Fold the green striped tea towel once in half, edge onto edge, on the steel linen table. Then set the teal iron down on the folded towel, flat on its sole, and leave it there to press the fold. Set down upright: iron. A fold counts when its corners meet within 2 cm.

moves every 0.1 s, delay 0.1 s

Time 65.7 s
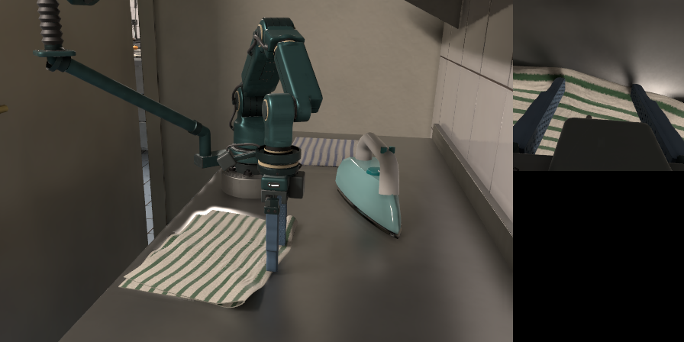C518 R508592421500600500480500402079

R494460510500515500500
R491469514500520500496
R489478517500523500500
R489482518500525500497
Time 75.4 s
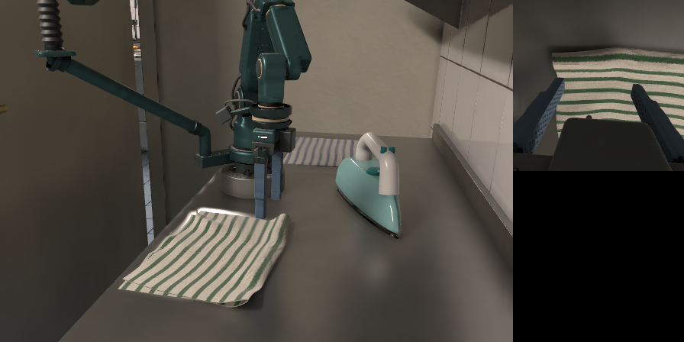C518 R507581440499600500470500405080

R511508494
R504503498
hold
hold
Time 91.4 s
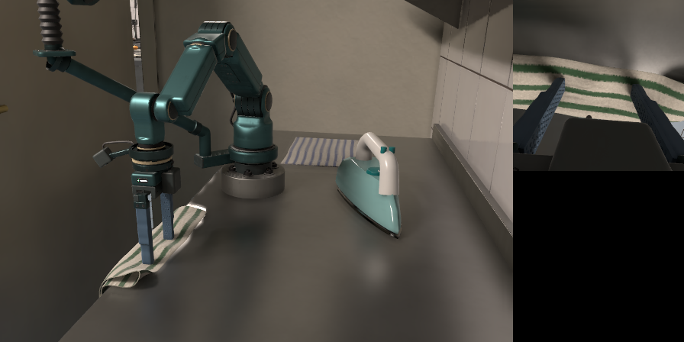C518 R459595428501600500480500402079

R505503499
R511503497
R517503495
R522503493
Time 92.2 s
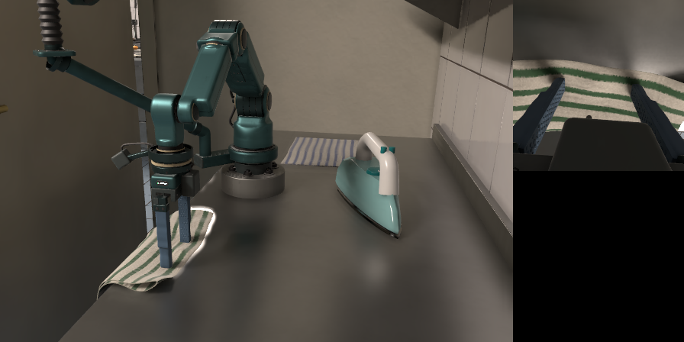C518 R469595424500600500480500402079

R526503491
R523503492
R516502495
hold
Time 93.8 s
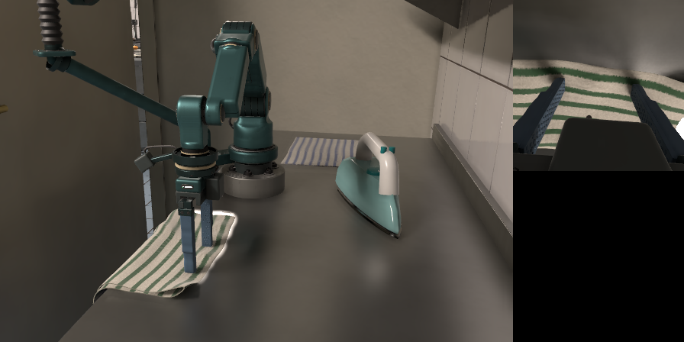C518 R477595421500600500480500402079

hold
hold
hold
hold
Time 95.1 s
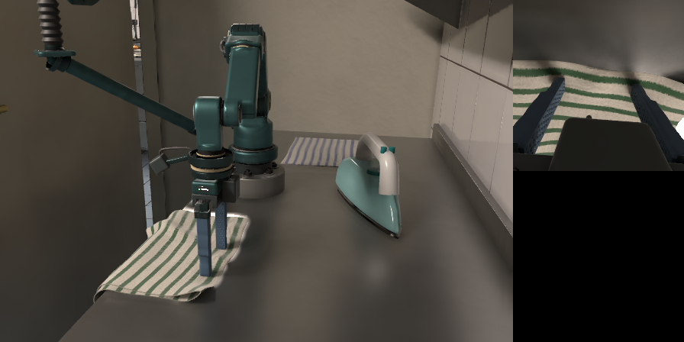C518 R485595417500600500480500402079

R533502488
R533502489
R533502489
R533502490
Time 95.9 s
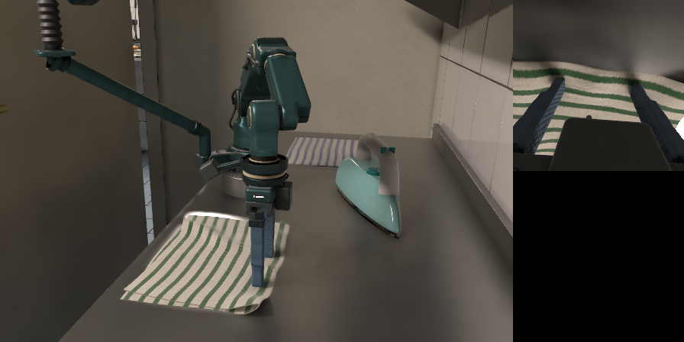C518 R505595411500600500480500402079

hold
hold
hold
hold
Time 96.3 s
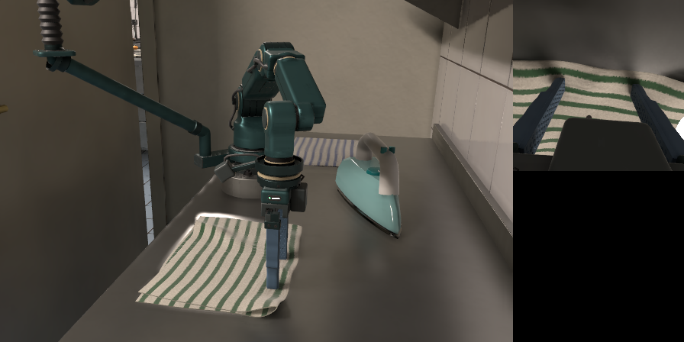C518 R508595410500600500480500402079

hold
R501494500
R500485501
R495470502
R487459505
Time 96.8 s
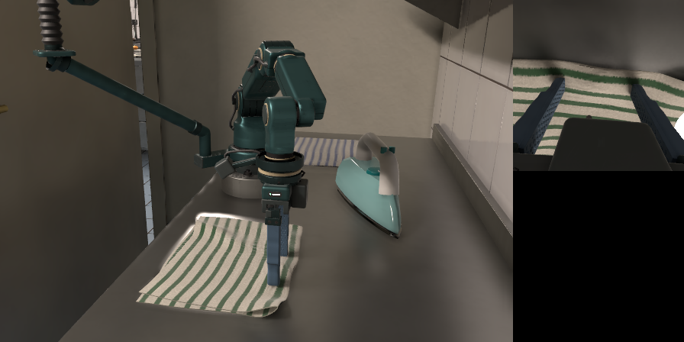C518 R508591410501600500480500402079

R472454510
R458455516
R448458520
R444460522
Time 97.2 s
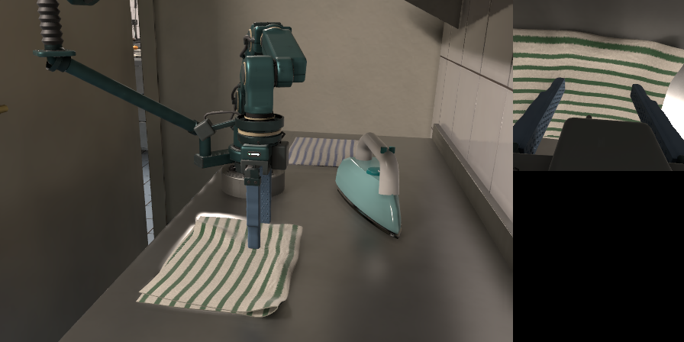C518 R497576414501600500480500402079

R442461523
R443462522
R448465520
R456471517
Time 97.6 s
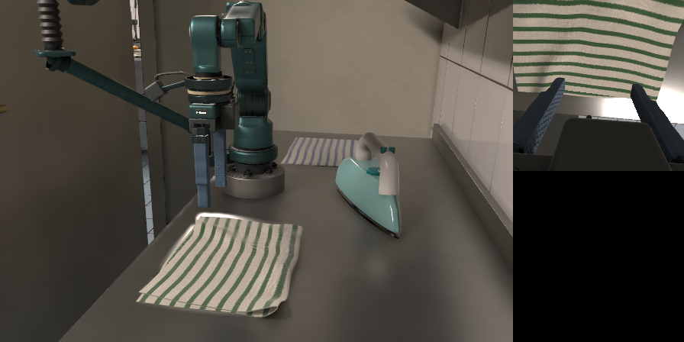C518 R481565420501600500480500402079

R471481511
R485490506
R495496502500500501500
hold
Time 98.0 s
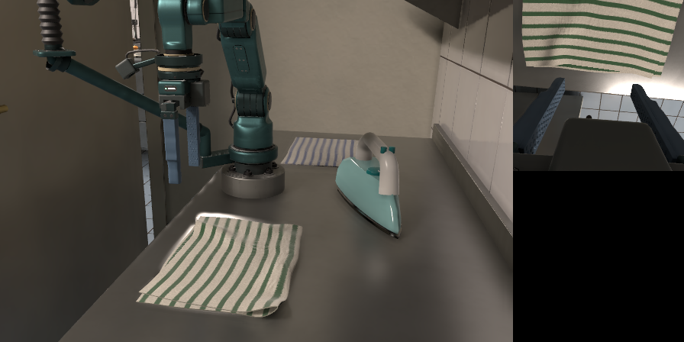C518 R472559424501600500480500402079

hold
hold
R496513496500498500496
R492527492500495500490
R488542488500493500500
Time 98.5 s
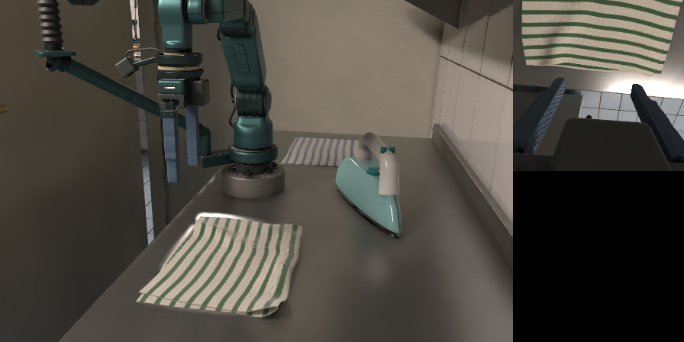C518 R471561424500600500481500402069

R486550485499491500493
R485554484499491500500
R484554483499491501496
R485549485499492501500
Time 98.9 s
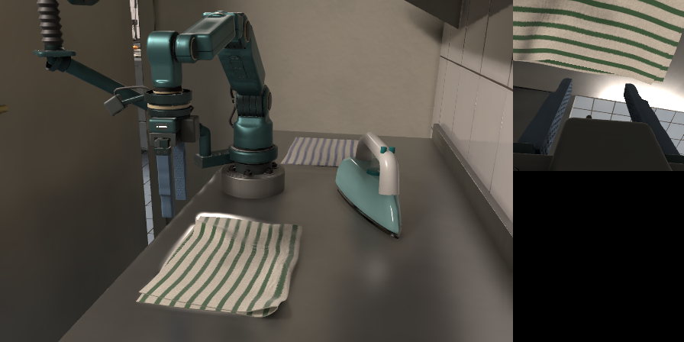C518 R467574420501600500489500401062

R488541487499493501500
R492527491499495500500
hold
R498505498
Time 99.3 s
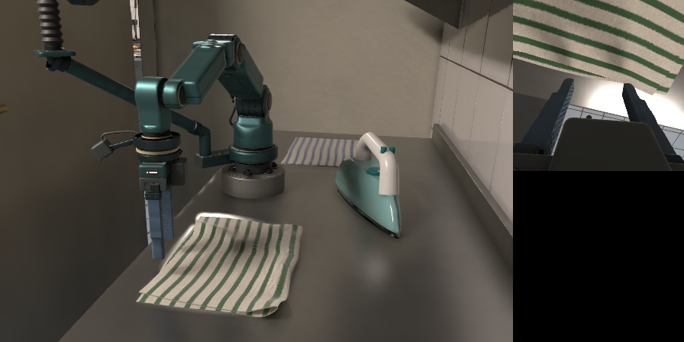C518 R463588415500600499497499400058

hold
hold
hold
R501506500500497500500
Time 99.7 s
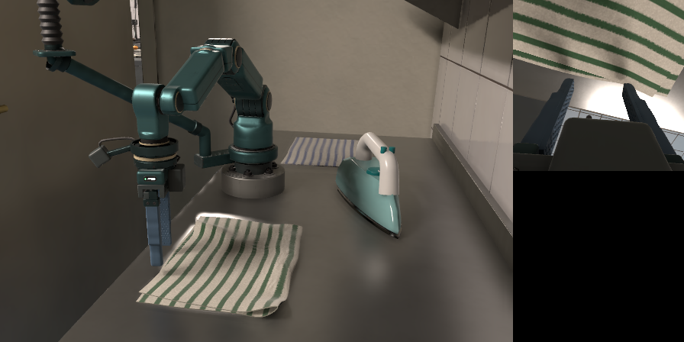C518 R462590415500600499498499400058

R503512500500494500500
R504516500500492500500
R503514500500493500500
R502509500500495500500
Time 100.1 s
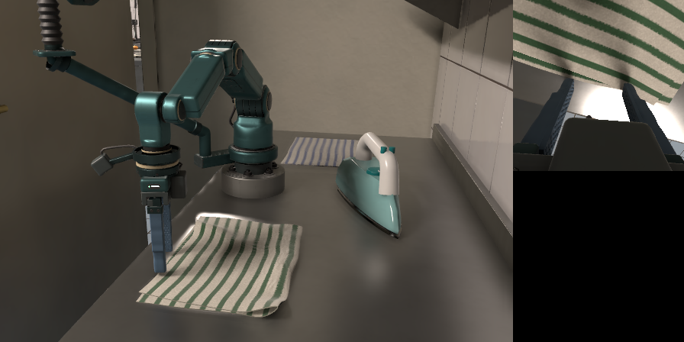C518 R463594415500600499505499400058

R501505500500497500506
R500502498
R500501497500500500507
R500501496
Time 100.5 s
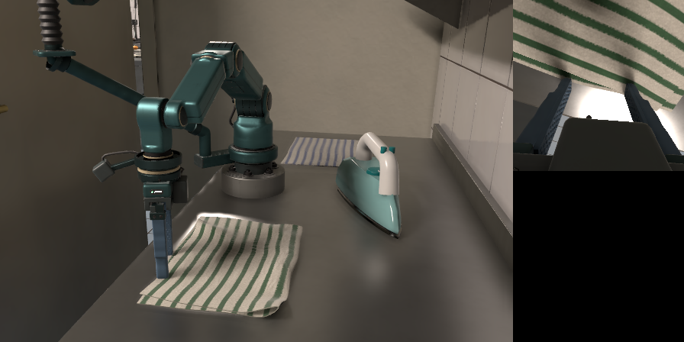C518 R464595415500600498508498400070

R501501496
hold
hold
hold
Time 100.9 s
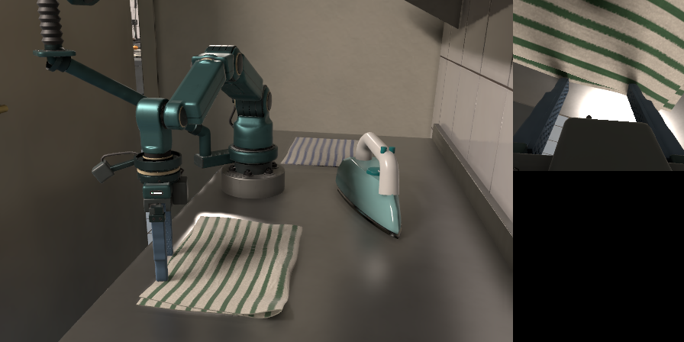C518 R464595414500600499507499400070

hold
R500501498500500500505
R500501497499500500510
R500502496
R500502497
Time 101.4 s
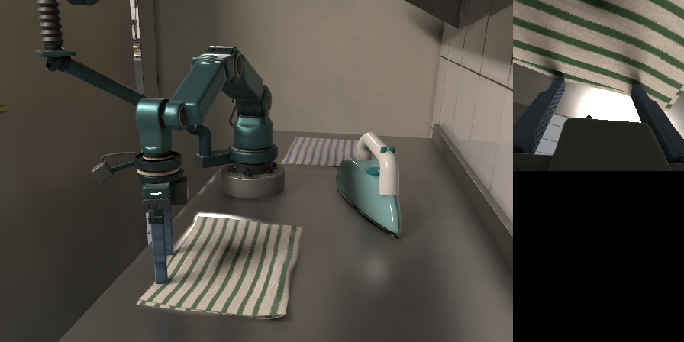C518 R464595413500600498508498400080

R500502497500500500500
hold
hold
hold
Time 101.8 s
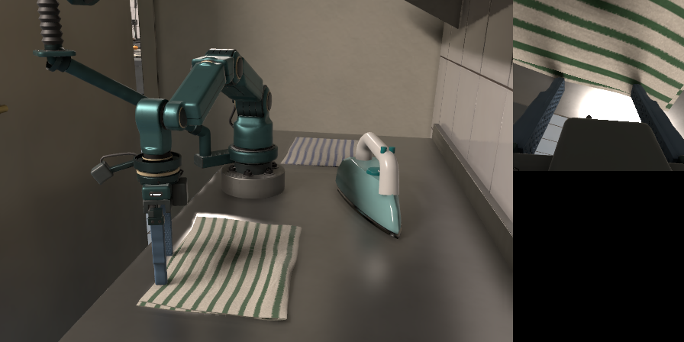C518 R464595412500600499508499400080

hold
R500496499
R500488500
R501476501500501500500
R503464504500503500500
R508453511500508500500
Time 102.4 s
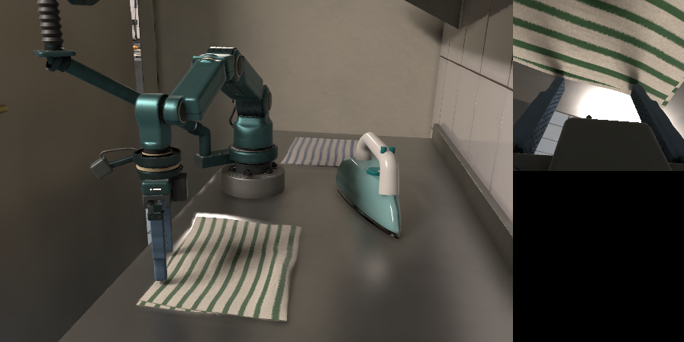C518 R464590412500600498507498400080

R513446519501514500500
R517442525501518500500
R519442528501520500500
R518448527501518500500
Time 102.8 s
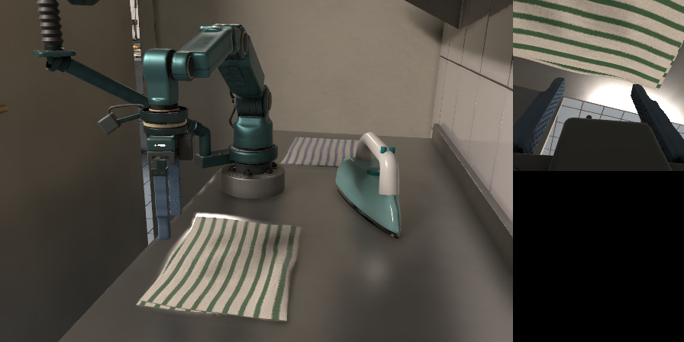C518 R467575417500600499495499400080

R516456523502516499500
R510472515
R505485508
R502495503500502500500
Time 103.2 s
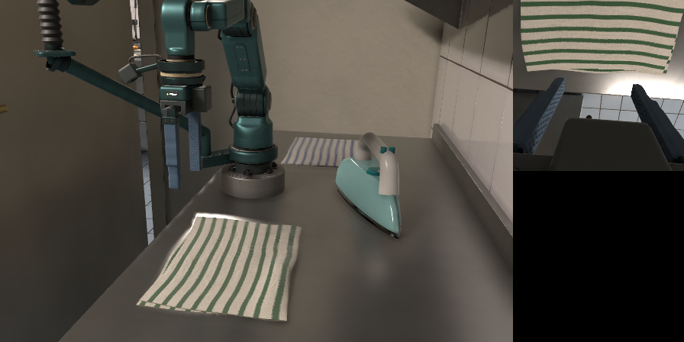C518 R473560425500600500476500403080

hold
hold
hold
hold
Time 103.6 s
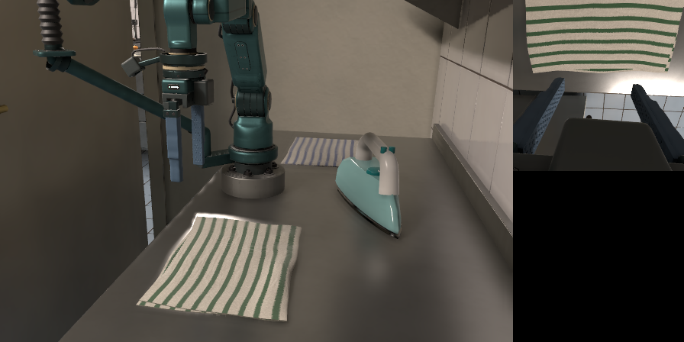C518 R473559425500600500475500403080

R514499497500505500500
R528497494499510501494
R545495492499517501500
R554494492498520501487
R560494495497522501500
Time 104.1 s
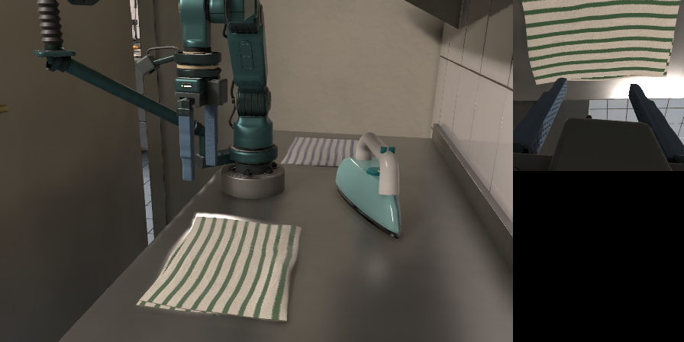C518 R480558424499600499467499406074

R562494498497523501494
R563493501496524500500
R563494505496524499496
R562494509496524498500
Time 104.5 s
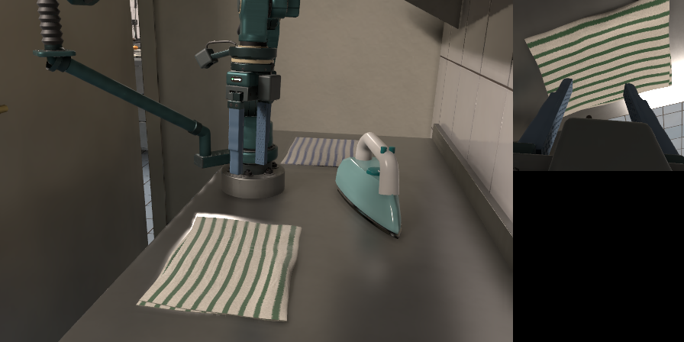C518 R502556422496600496441494419057

R562494513496523498500
R561494517496523497500
R560494521496523497500
R558494525496524496500
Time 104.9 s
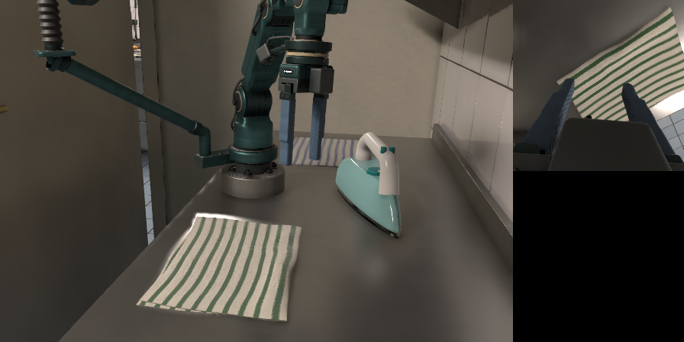C518 R520554425496600492425492435057

R557494528496524495500
R556494532497523494500
R554494537498523494500
R551494543499523493500
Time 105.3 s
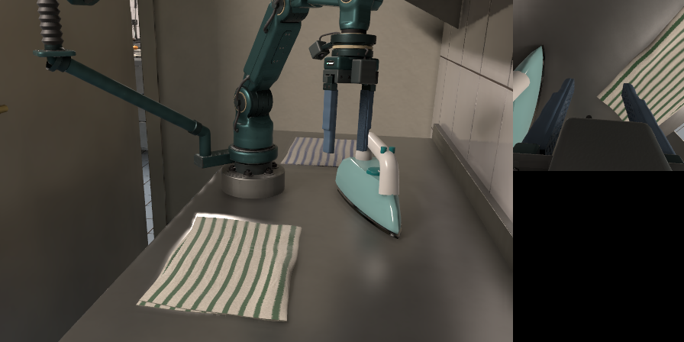C518 R538552434498599488410493457057

R548495548500522493500
R543496553501520493500
R536497557503518494500
R526500555505514496500
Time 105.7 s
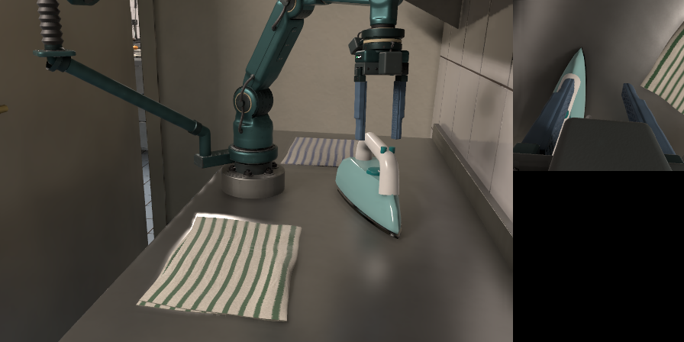C518 R556550450502599487402499483057

R516503548507510498500
R508504533
hold
hold
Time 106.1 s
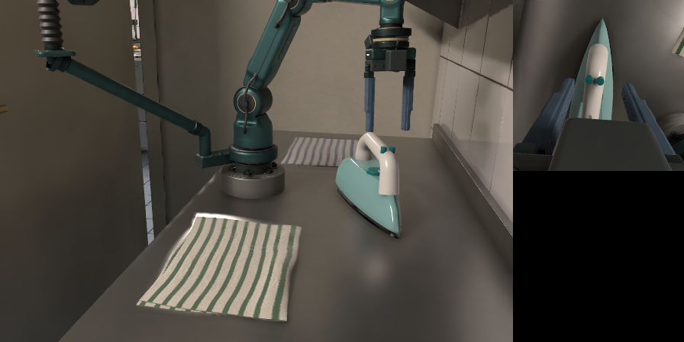C518 R562551465503600492400502493057

hold
hold
hold
R501506517506500501500
R501513532510501502500
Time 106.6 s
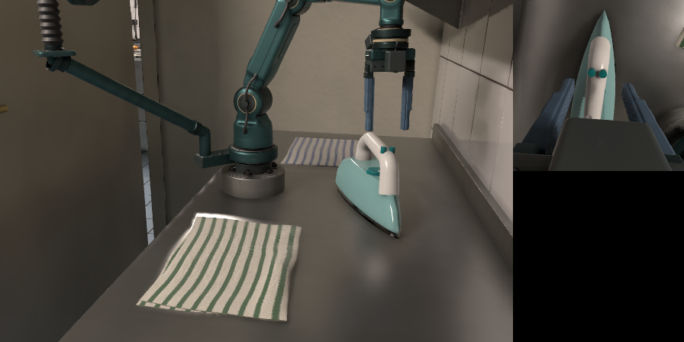C518 R562551466503600493400503494057

R500525540511501503500
R499535536509501503500
R499540524504501502500
R499539513
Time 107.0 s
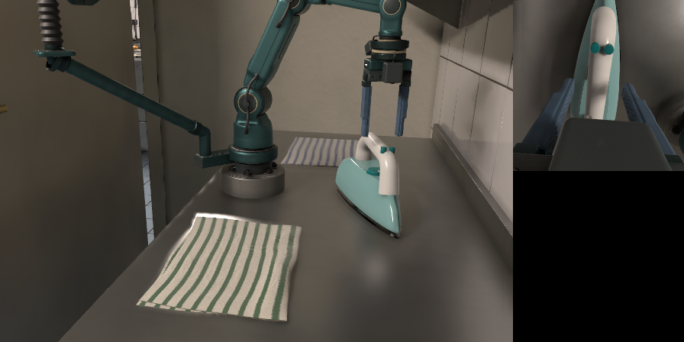C518 R562559477500600504400500495057

R500533505498500500500
R500526501
R500517500
hold
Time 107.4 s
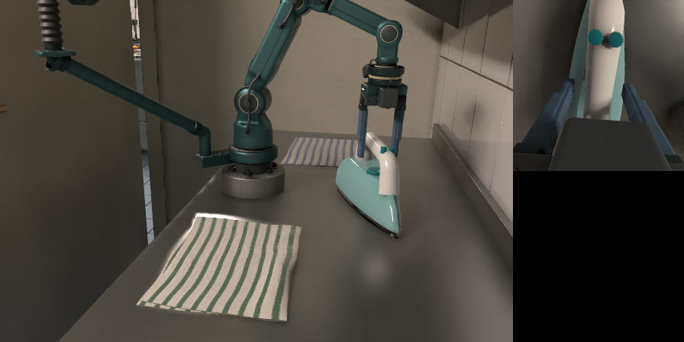C518 R562569479500600503400500495057

hold
R500500500500500500460
R500500500500500500460
R500500500500500500460
hold
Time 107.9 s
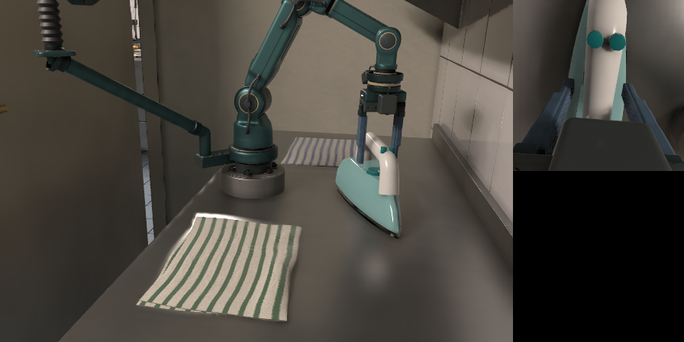C518 R562571479500600503400500495057

hold
R500500500500500500470
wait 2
R498492499500499499500
R496483496
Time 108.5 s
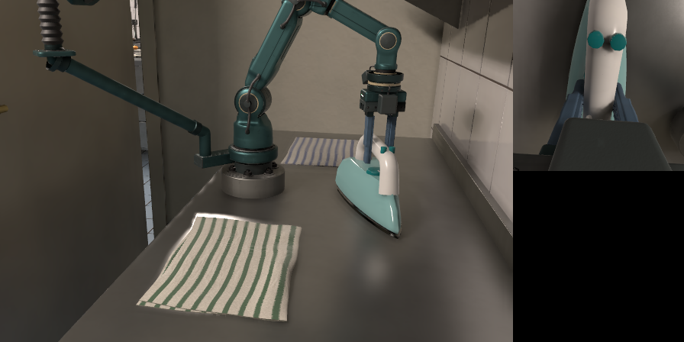C518 R562571479500600503400500495029

R492471489500498499500
R486462480
R479464467499501500500
R472475455499503500500
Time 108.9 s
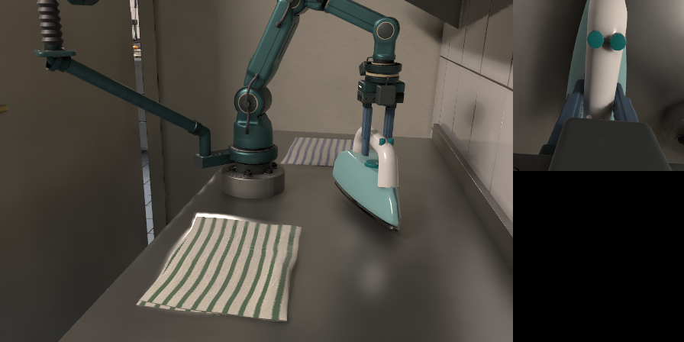C518 R559564475500600503400501493029

R467487446499505501500
R464494444499507500500
R460497445499508500500
R456497447499508500500
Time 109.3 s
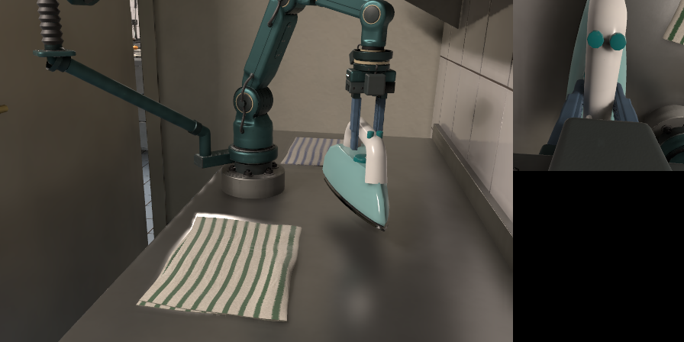C518 R550560461500600503400500498029

R452497450499508501500
R449497453499508501500
R447497457499508501500
R444497460499509500500
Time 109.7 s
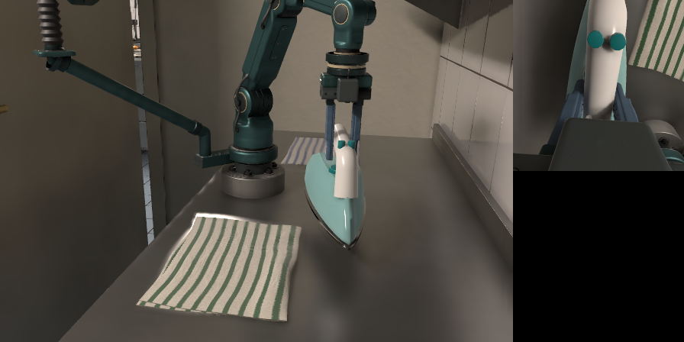C518 R535560445501600503400500507029

R441497465499509500500
R439497468499509501500
R437496473499508501500
R438496476499507501500
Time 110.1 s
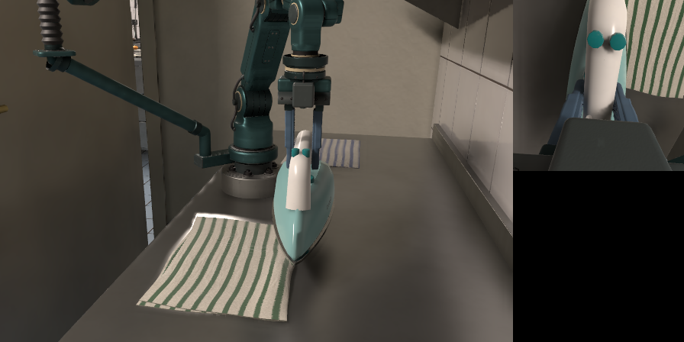C518 R517560433501600503401501517029

R445500479498505501500
R457506482498502501500
R473506487
hold
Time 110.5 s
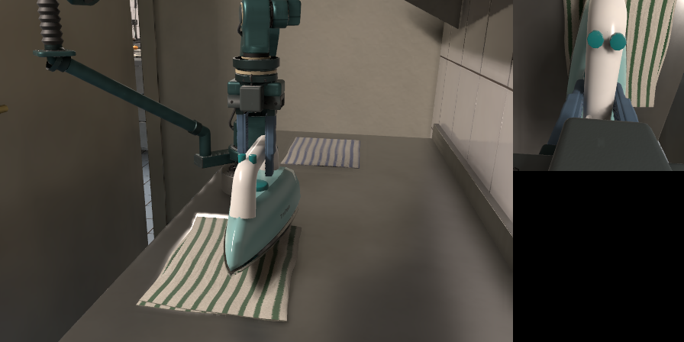C518 R498561426501600502403500523029

hold
hold
R500497499499500500500
hold
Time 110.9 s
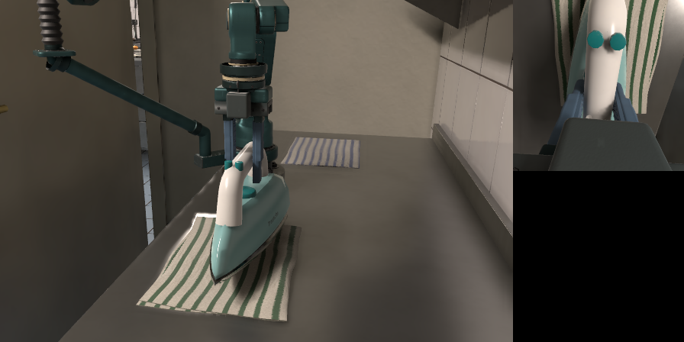C518 R495562425500600501403500522029

hold
hold
R500503500500498500500
R499510499500496500500
R499515499501495500500
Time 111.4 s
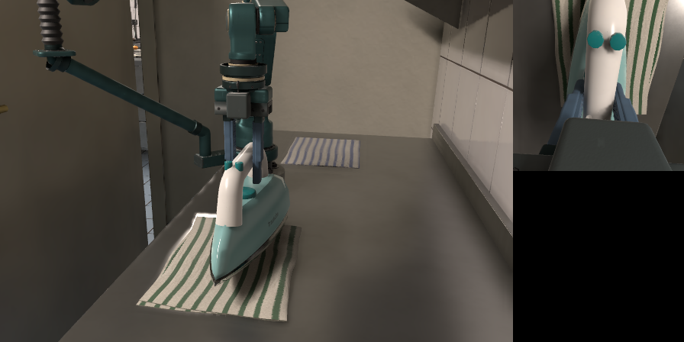C518 R495563424501600501402500522029

R499514499501496500500
R499512499501496500500
R499509499
R499505499500498500500
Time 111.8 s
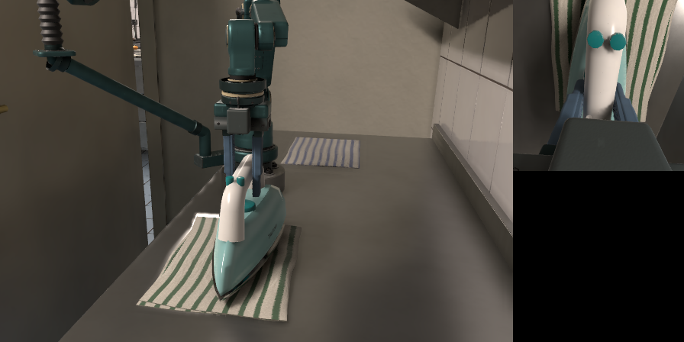C518 R495569424501600502401500516029

hold
hold
hold
R500500500500500500527
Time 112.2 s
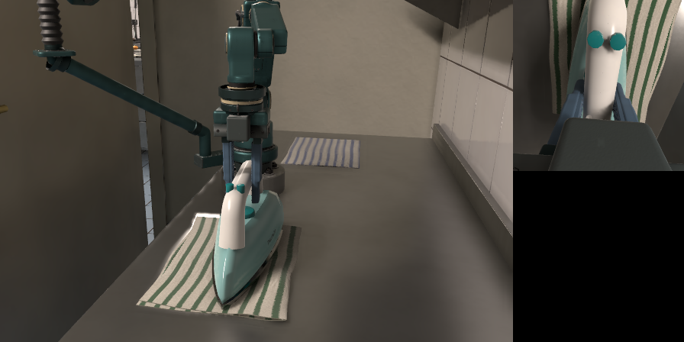C518 R495570424500600502401500515029

hold
R500500501
hold
hold
R500491500
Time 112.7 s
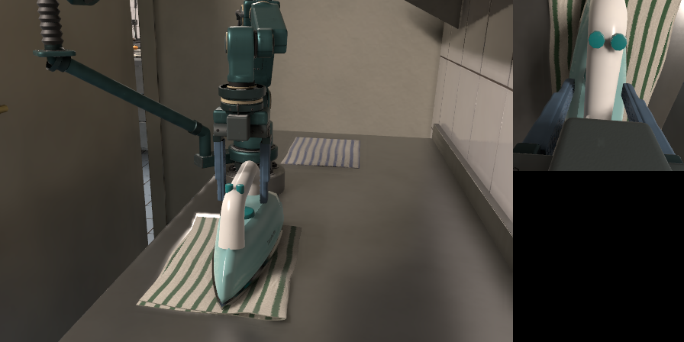C518 R495570424500600502401500515056

R500478500
R500464499
R500456499
R500451499
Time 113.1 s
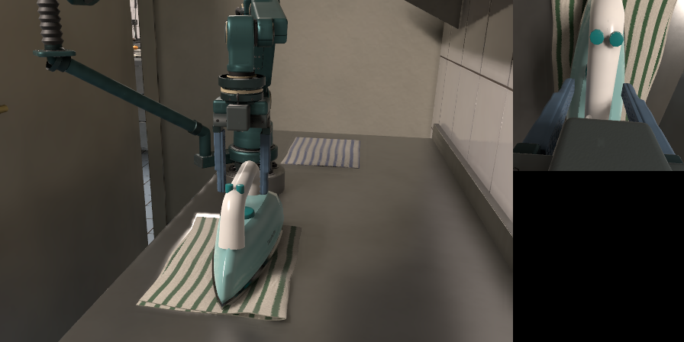C518 R495565424500600502401500515056

R500450499
R500455500
R500462500
R500472501
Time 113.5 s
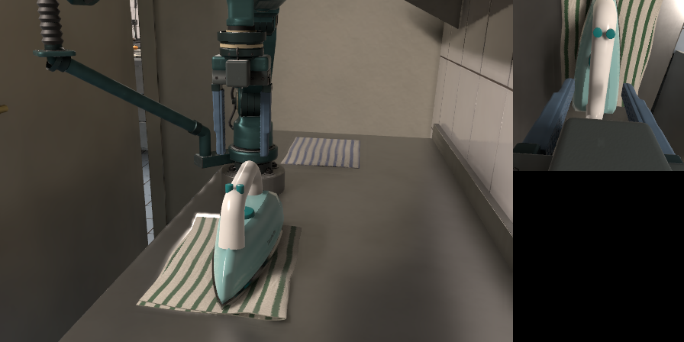C518 R495549423500600502401500515056

R500484501
hold
hold
hold
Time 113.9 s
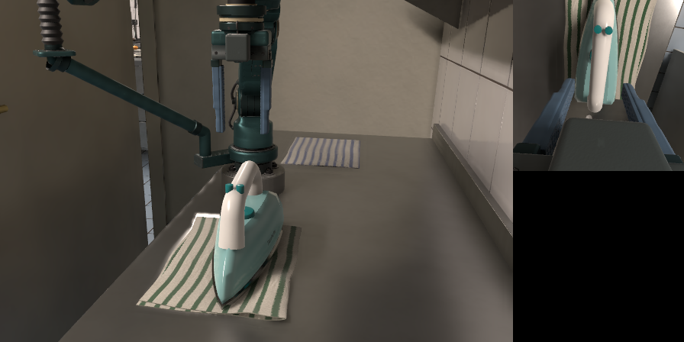C518 R495542423500600502401500515056

R500500500
hold
hold
hold
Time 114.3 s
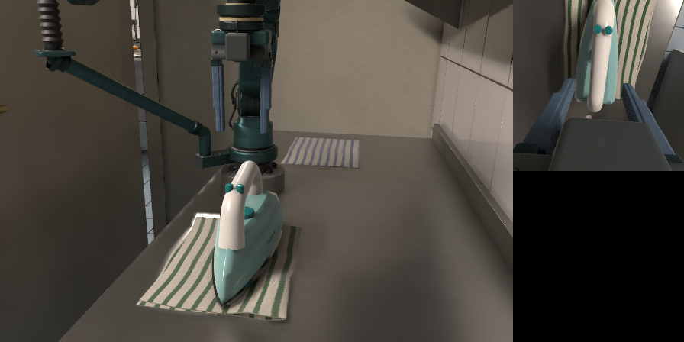C518 R495542423500600502401500515056

hold
hold
hold
hold
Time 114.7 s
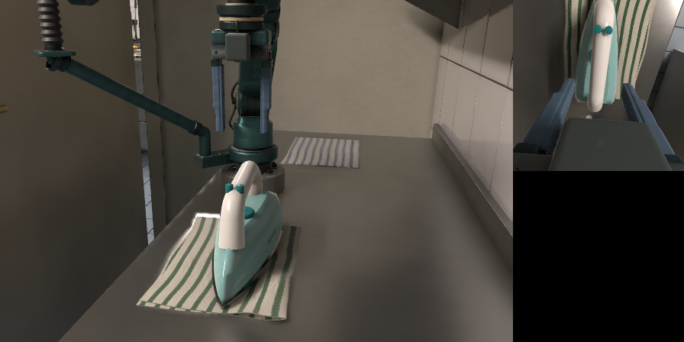C518 R495542423500600502401500515056

done
